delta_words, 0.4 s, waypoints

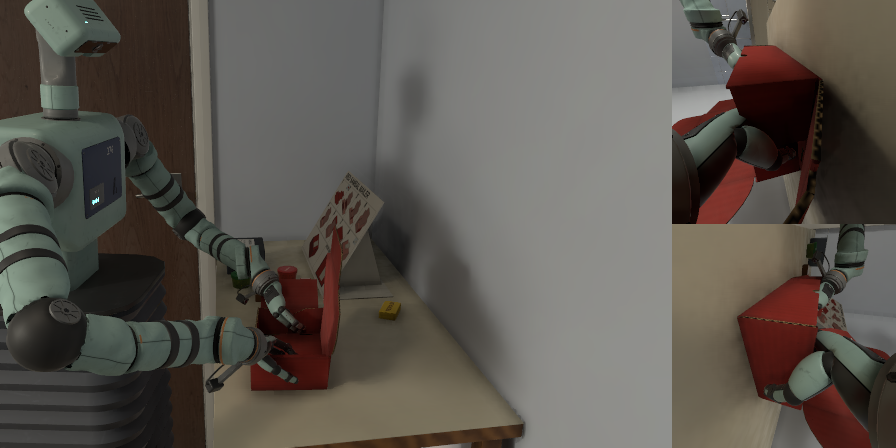R -64 573 949, 71 69 10, -5 -8 100, 32, tips 12 17 104, 18 62 105, 3 61 105. L -65 588 1160, 72 69 -1, -12 13 98, 0, tips 11 -35 103, 17 -44 105, 5 -45 105. Base. Camera 610, 1 28 96, 100 -3 0

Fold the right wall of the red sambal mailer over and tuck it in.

R right 1 down 6 close 10t500506500i500496500m500496500 L up 5 away 2 tipaway 1 ccw 2t500500500i500500500m500500500 B500500500
